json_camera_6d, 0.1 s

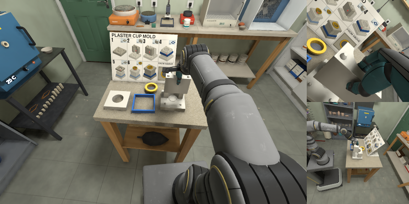R 111 -99 575, -2 61 79, 11 -79 61, 19, tips 12 24 104, 17 54 105, 4 56 106. Base. Head -5 49. Camera 580, 0 -65 -76
{"arm": {"position": [0.111, -0.099, 0.575], "rotation": [-0.994, -0.103, 0.048, 0.111, -0.786, 0.608], "gripper": 0.019, "thumb": [0.012, 0.024, 0.104], "index": [0.017, 0.054, 0.105], "middle": [0.004, 0.056, 0.106]}, "base": [0.000, 0.000, 0.000], "head": [-0.081, 0.860]}

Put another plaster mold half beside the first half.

{"arm": {"position": [0.107, -0.058, 0.622], "rotation": [-0.995, -0.100, 0.032, 0.098, -0.785, 0.612], "gripper": 0.004, "thumb": [0.013, 0.041, 0.099], "index": [0.017, 0.042, 0.102], "middle": [0.004, 0.048, 0.103]}, "base": [0.000, 0.000, 0.000], "head": [-0.083, 0.860]}
